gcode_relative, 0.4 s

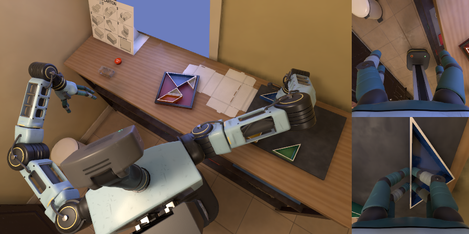R 133 -712 46, 0 0 -100, 48 -88 0, 0, tips 18 -6 130, 19 8 131, -19 7 131, -19 -6 130. L 559 148 269, 0 0 -100, 0 -100 0, 112, tips 19 66 131, 19 -66 131, -19 -66 131, -19 66 131. Base. Camera -87 -140 963, 43 -8 -90, -47 -87 -15

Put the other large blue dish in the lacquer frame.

T1 G91 G1 X2.1 Y2.2 Z24.5
